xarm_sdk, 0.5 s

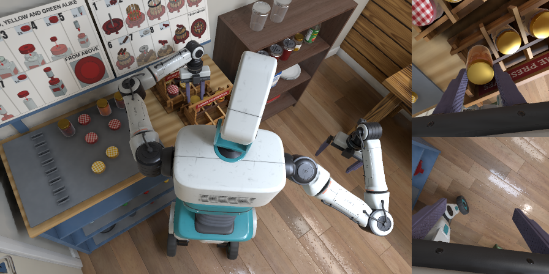R 190 -484 1007, 0 0 -100, -50 -86 0, 128. L 479 116 976, -23 -7 -97, 23 -97 1, 50. Base. Camera -311 116 2054, 48 -5 -88, 4 -100 8
right.set_servo_cartesian([190.4, -483.8, 1007.3, -179.8, 0.0, -30.2])
right.set_gripper_position(850)
left.set_servo_cartesian([479.5, 115.9, 976.1, 179.4, 13.7, 13.3])
left.set_gripper_position(335)
base.move(0.0, 0.0, 0.0)

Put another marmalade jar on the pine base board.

right.set_servo_cartesian([190.3, -483.9, 1007.3, -179.8, 0.0, -30.2])
left.set_servo_cartesian([478.8, 114.8, 963.2, 179.3, 13.6, 13.3])
left.set_gripper_position(297)
